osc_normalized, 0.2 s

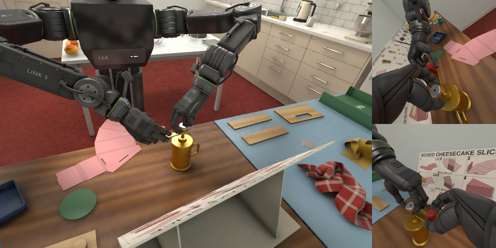R 524 66 957, -23 67 -71, 95 32 0, 24, tips 13 21 105, 20 58 106, 5 57 105, -8 34 56, -18 33 50. L 514 131 957, -1 3 -100, -35 94 3, 32, tips 13 -16 105, 20 -61 105, 5 -62 106, -9 -35 49, -19 -34 44. Base. Camera 957 -46 1316, -74 31 -59, 34 94 7

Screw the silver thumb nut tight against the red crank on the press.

[0.000, 0.000, 0.000, 0.000, 0.000, 0.000, 0.40, 0.000, 0.000, 0.000, 0.000, 0.000, 0.000, 0.000, 0.000, 0.000, 0.000, 0.000, 0.000, 0.000, 0.000, 0.000, -0.007, -0.007, 0.004, -0.008, 0.012, 0.542, 0.13, 0.000, -0.008, 0.000, 0.000, 0.000, 0.000, 0.000, 0.000, 0.000, 0.001, -0.005, 0.001, -0.001, 0.005, 0.010, 0.000, 0.000, 0.000]
